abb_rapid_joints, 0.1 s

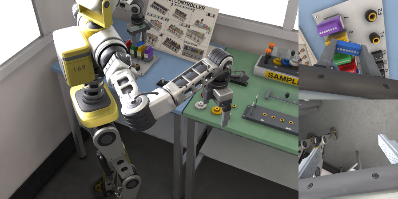R joints 50 104 -33 110 105 -104 12, 290 -475 352, 0 0 -100, 0 -100 0, 110. L joints 39 81 -56 123 75 -80 -41, 325 341 131, 0 0 -100, -99 -13 0, 43. Torso joints 482. Base. Camera -230 -1254 1232, 26 70 -67, 92 -38 -4
T_ROB_R: MoveAbsJ [50.3,104.0,-33.3,109.5,104.8,-103.6,11.8], vmax, fine, tool0;
T_ROB_R: g_MoveTo 110.0;
T_ROB_L: MoveAbsJ [39.5,80.8,-56.4,123.1,74.8,-80.2,-41.2], vmax, fine, tool0;
T_ROB_L: g_MoveTo 43.4;
Set_torso [482.2];
Set_base [0.0,0.0,0.0];

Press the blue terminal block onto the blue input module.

T_ROB_R: MoveAbsJ [50.3,104.0,-33.2,109.5,104.7,-103.6,11.8], vmax, fine, tool0;
T_ROB_L: MoveAbsJ [35.0,93.7,-57.5,122.0,80.4,-69.5,-38.1], vmax, fine, tool0;
T_ROB_L: g_MoveTo 33.5;
Set_base [0.1,0.1,0.0];
